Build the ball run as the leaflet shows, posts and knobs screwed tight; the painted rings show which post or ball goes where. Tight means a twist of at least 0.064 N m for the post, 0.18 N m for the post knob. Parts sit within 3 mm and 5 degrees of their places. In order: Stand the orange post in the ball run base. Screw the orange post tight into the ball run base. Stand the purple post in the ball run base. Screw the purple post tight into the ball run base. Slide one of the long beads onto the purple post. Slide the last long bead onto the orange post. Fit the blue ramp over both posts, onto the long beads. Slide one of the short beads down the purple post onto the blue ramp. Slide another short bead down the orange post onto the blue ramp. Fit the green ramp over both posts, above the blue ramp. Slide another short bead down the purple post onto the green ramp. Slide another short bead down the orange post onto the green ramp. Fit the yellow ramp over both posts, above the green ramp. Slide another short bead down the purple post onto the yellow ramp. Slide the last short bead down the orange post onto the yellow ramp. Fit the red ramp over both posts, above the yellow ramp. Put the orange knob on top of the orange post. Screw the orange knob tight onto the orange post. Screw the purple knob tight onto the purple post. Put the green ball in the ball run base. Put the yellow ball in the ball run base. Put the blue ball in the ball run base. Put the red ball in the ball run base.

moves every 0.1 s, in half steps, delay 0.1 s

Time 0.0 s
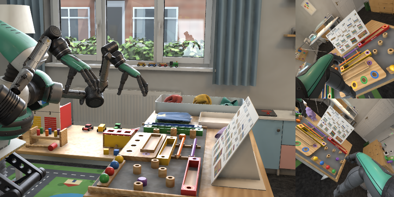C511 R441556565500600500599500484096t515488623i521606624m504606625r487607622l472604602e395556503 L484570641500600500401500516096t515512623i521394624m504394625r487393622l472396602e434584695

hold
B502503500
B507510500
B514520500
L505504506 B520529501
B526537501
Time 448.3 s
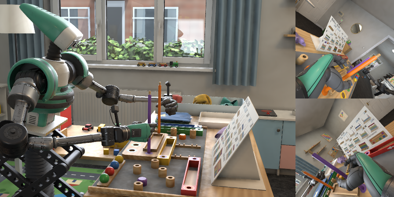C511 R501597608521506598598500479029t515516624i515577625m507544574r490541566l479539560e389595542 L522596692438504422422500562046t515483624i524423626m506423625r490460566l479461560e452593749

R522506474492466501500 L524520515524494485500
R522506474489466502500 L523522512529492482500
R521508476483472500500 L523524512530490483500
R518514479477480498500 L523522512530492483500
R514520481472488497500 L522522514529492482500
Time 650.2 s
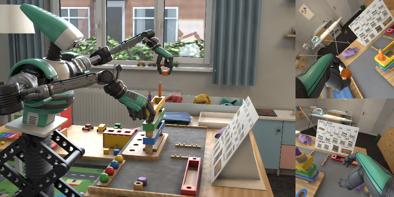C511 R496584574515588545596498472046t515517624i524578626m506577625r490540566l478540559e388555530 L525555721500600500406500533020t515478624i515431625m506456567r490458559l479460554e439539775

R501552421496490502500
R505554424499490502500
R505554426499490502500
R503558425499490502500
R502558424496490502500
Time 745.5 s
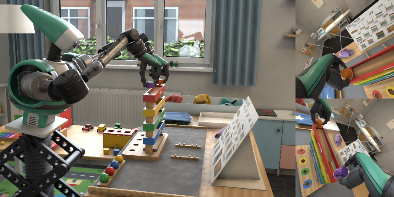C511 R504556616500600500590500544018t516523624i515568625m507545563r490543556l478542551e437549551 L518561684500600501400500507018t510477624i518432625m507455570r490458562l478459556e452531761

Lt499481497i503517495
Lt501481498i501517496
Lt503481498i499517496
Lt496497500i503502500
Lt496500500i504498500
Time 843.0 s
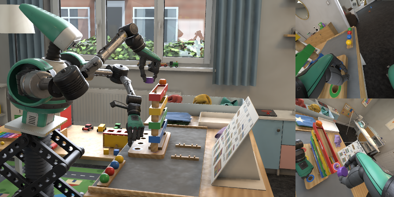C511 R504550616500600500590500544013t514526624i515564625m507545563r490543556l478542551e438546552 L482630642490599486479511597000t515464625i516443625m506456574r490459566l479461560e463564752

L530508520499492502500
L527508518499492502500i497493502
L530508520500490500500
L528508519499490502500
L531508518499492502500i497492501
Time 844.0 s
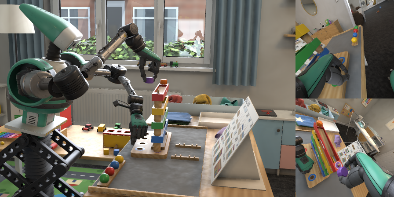C511 R504550616500600500590500544013t514526624i515564625m507545563r490543556l478542551e438546552 L486630648488597481468514594000t515464625i516445625m506456574r490459566l479461560e460564757

L523510512502494501500
Li496488502
hold
L524510511501498498500i495488502
hold
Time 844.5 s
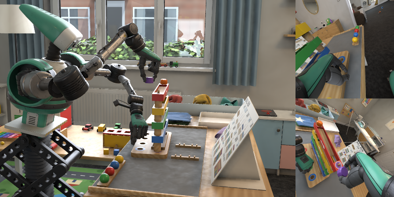C511 R503550616500600500590500544013t514526624i515564625m507545563r490543556l478542551e438546552 L486630648487597481467513593000t515464625i516444625m506456574r490459566l479461560e460563758

Li495488502
hold
L528510513501494498500
L531512518500492500500
L533510522499490502500
L532510521499490502500
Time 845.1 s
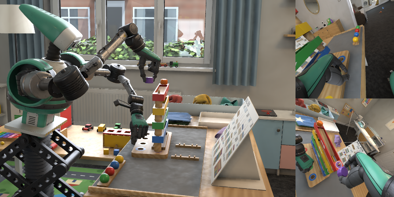C511 R503550616500600500590500544013t514526624i515564625m507545563r490543556l478542551e438546552 L487630650486597480464514592000t515464625i516443625m506456574r490459566l479461560e459563759

L530510520499490502500i495488502
L530510520502490501500
L533512522502490501500i495488502
L535512524500490500500
L533512522499490502500i495489502
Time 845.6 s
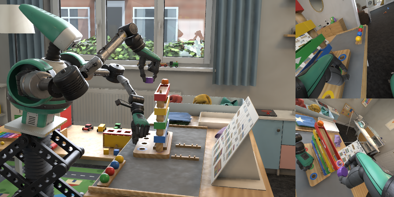C511 R503550616500600500590500544013t514526624i515564625m507545563r490543556l478542551e438546552 L488630652485596478460514590000t515464625i516441626m506456574r490459566l479461560e458564760

L535512524500490500500
L533512522502490501500i495492501
L532512524502490501500i495494500
L532512527500490503500i495496500
L532512527499490502500i496498499
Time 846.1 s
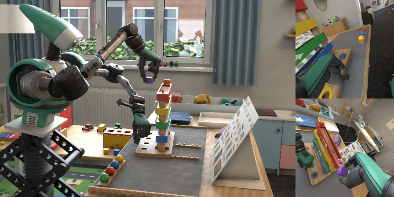C511 R503550616500600500590500544013t514526624i515564625m507545563r490543556l478542551e438546552 L489630654483595475455515588003t515464625i516436628m506456574r490459566l479461560e456564762

L534512528500488500500i496500499
L534512528502488501500i496502499
L529510524500490503500i496498500
L526512519500490503500
L523512520500490503500
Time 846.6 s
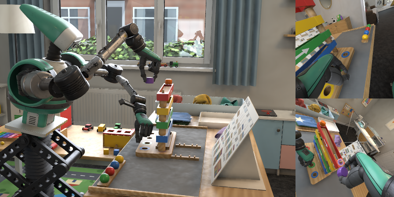C511 R504550617500600500590500544013t514526624i515564625m507545563r490543556l478542551e438546552 L492630658483595473449515585000t515464625i517447624m506456574r490459566l479461560e454564764

L523512520500492503500i495490502
L523512522499492502500i494489502
L523512522499492502500i494488502
L523512522500492503500i494487502
L526512522500492503500i494487503
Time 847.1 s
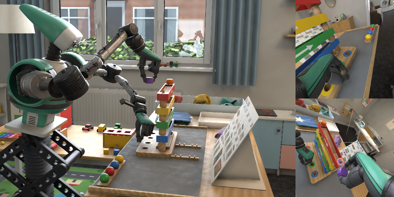C511 R503550616500600500590500544013t514526624i515564625m507545563r490543556l478542551e438546552 L493630660483594470444515581000t515464625i516446624m506456574r490459566l479461560e452564766

L528512523500490503500i494487503
L529512524500490503500i494486503
L531514526500490503500
L532514527499492502500i494486502
L532514527499492502500i493486502
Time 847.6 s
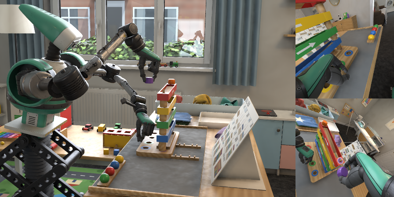C511 R503550616500600500590500544013t514526624i515564625m507545563r490543556l478542551e438546552 L494630662481593468440515578000t515464625i516444625m506456574r490459566l479461560e451564767

L533514530502490501500
L536514532502488501500
L541514535502488501500i493487501
L510508507499500502500
hold
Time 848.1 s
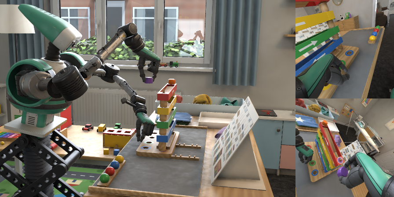C511 R503550616500600500590500544013t514526624i515564625m507545563r490543556l478542551e438546552 L493630662480592466438515577000t515464625i515441626m506456574r490459566l479461560e449565768

hold
Li494491501
hold
Li494492501
hold
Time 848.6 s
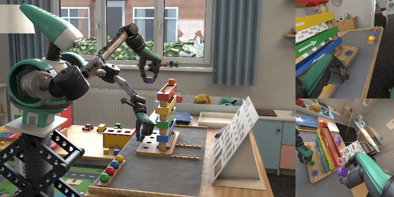C511 R504550616500600500590500544013t514526624i515564625m507545563r490543556l478542551e438546552 L493630662480592466438515577000t515464625i515440626m506456574r490459566l479461560e449565768

L508504506i494493501
L498498506
L491478508i495494500
L488456513i496497499
L490438520i500505499
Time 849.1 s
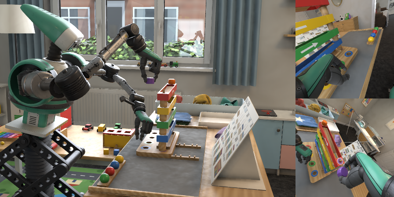C511 R504551616500600500590500544013t514526624i515564625m507545563r490543556l478542551e438546552 L491625663480592466438515577003t515464625i515434627m506456574r490459566l479461560e447563771

L496428522i501507499
L502424524502498501500i501507499
L508424523504494501500
L514424525506488502500e484468511
R505502504 L518426529507480500500
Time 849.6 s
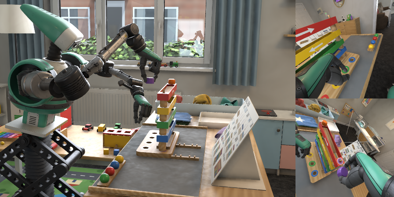C511 R504551616500600500590500544013t514526624i515564625m507545563r490543556l478542551e438546552 L491605669482593468434513574000t515464625i516442626m506456574r490459566l479461560e440556775

R506502505500498500500 L518424529510478500500
R510506507 L517428528510478500500
R514504508500496500500 L520424527510476500500
R516504509 L518424529509476502500
R516502509500496500500 L517424530509476502500
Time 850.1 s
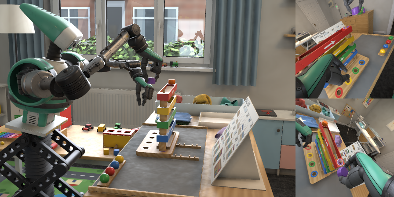C511 R506551618500600500589500546013t514526624i515564625m507545563r490543556l478542551e439546553 L496584676489595472419508559000t515464625i516442626m506456574r490459566l479461560e437551777

R517502510500494500500 L518426529512478501500
R520504513500494500500 L518428526512478501500
R525506514500492500500 L519428524510476500500
R528506516500492500500e495504494 L525434524510476500500e524464481
R530506517500492500500e508506506 L532444524512474501500
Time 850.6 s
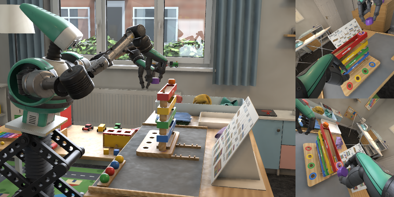C511 R511551620500600500586500551013t514526624i515564625m507545563r490543556l478542551e442545557 L500564683494598479408503540000t515464625i516442626m506456574r490459566l479461560e439545775

R530504517500492500500 L539458522514472501500
R530504517500490500500 L546468519514470501500
R528504516500490500500 L548472519513468500500
R524508515500492500500 L548474519513468500500
R519512512 L550472520516468499500
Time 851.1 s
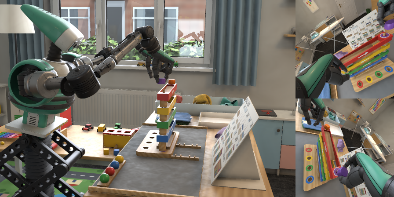C511 R517552624500600500581500558013t514526624i515564625m507545563r490543556l478542551e447546562 L511554689498599490401499513000t515464625i516442626m506456574r490459566l479461560e448538768

R514518505 L550474520516468499500
R510518503 L553480519513470500500e529462457
R508516503 L557488517511476498500
R506514505 L561502515508484499500
R507514508 L566518515
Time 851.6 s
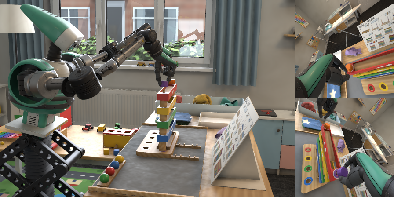C511 R519555625500600500581500558013t514526624i515564625m507545563r490543556l478542551e447547563 L524549693500600500400500491000t515464625i516442626m506456574r490459566l479461560e454532760

R506510505 L560522510
R505506504 L542520507
L522512504
L509506502
hold
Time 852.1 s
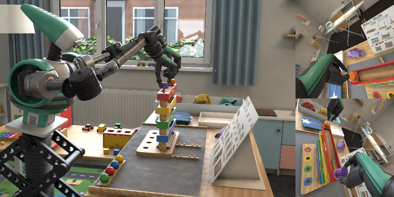C511 R520557625500600500581500558013t514526624i515564625m507545563r490543556l478542551e447548563 L534553695500600501401500489000t515464625i516442626m506456574r490459566l479461560e458532755

hold
L503504502
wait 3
R504504501
hold
hold
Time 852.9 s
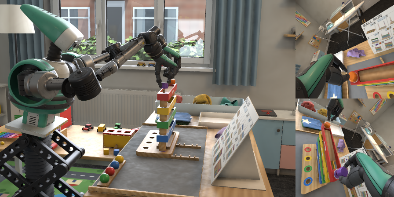C511 R520557625500600500581500558013t514526624i515564625m507545563r490543556l478542551e447548563 L534553695500600501401500489000t515464625i516442626m506456574r490459566l479461560e458532756

hold
Li500499500
Lt499507502i500490502m500500507
Lt499523503i500478503m499495525
Lt500538500i502464500m498471544
Lt501539496i505468498m500448540
Lt501527495i506475495m501446522
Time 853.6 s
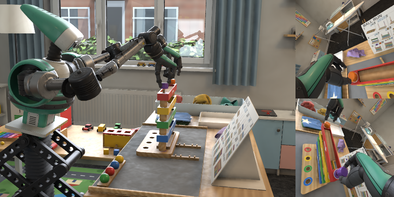C511 R520557625500600500581500558013t514526624i515564625m507545563r490543556l478542551e447548563 L534553695500600501401500489036t515485628i516419629m505450603r490459566l479461560e458532756

Li506487497
Lt500505499m501485500
hold
hold
hold
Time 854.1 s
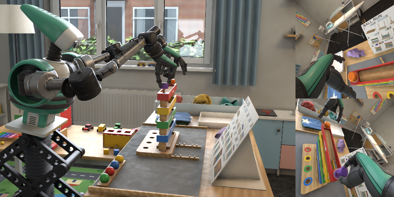C511 R520557625500600500581500558013t514526624i515564625m507545563r490543556l478542551e447548563 L534553695500600501401500489096t515513623i524394624m506394625r490459566l479461560e458532756

Lt500496501i500504501m500504500
L502506501t500491501i500510501m500510500
R503504502 L503508500t500488501i500512501m500512500
L500512500t500487500i500512500m500512500
R502506501 L500514500497500500500t500488500i500511500m500512500
R500506503 L500514500t499487500i500511500m500512500
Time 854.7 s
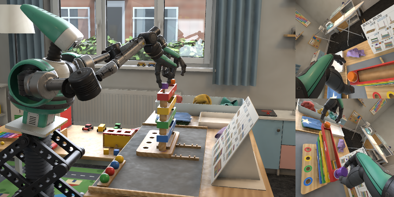C511 R520557625500600500581500558013t514526624i515564625m507545563r490543556l478542551e447548563 L534554694500600501401500489077t516499624i524408626m506407625r490459566l479461560e458533756

L498512499t500493500i500505500m500506500
R503506502 L497512500500502500500t500495500i500504500m500505500
L499514502t500499500i500501500m500501500
R503506502 L502514501t500491499i500505499m500505499r500500498l500500499
L502514501t500498500i500503500m500502500r500500499l500501500
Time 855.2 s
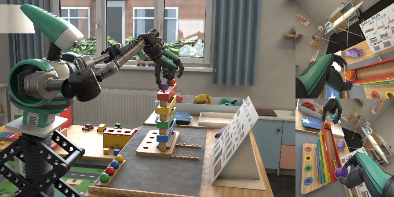C511 R519558625500600500581500558013t514526624i515564625m507545563r490543556l478542551e447549562 L533557694500600500401500490054t515487624i524418626m506419625r490459566l479461560e457534757

R503504502 L502514501t500494500i500504500m500504500l500500499
R504504501 L503512500t500503500i500500501m500500501r500500501l500500501
R503506502 L503512500t500502500i500499500
R503506502 L503514500e500492497
R503506502 L503514502
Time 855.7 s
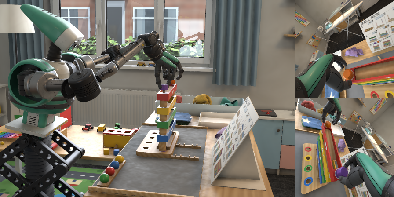C511 R519559625500600500581500558013t514526624i515564625m507545563r490543556l478542551e447549562 L533559693500600500401500490048t515485624i524421626m506421626r490459566l479461560e457535758

R503506502 L503512502
R503508502 L503516502l500500499
R504502501 L503502502
hold
hold
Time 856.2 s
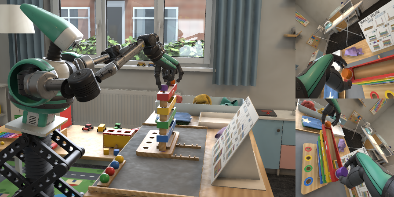C511 R519559625500600500581500558013t514526624i515564625m507545563r490543556l478542551e447549562 L533561694500600500401500490049t515485624i524421625m506421626r490459566l479461559e457535758

hold
hold
hold
R502502501 L503504500
hold
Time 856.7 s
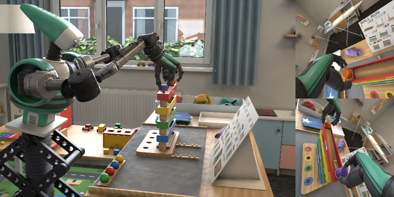C511 R519559625500600500581500558013t515526624i515564625m507545563r490543556l478542551e446549562 L533561694500600500401500490049t515485624i524421625m506421626r490459566l479461559e457535758

hold
R504504501 L503506502
L503508502
L503508502
R503504502 L503508502
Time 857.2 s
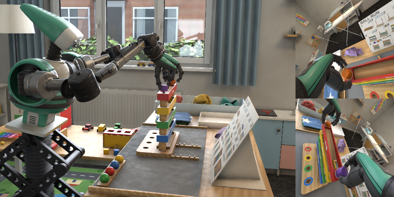C511 R519560625500600500581500558013t515526624i515564625m507545563r490543556l478542551e446549562 L533561694500600500401500490049t515485624i524421625m506421626r490459566l479461559e457535758

R503506502 L503510502
hold
R504504501 L503508502
R503506500
hold
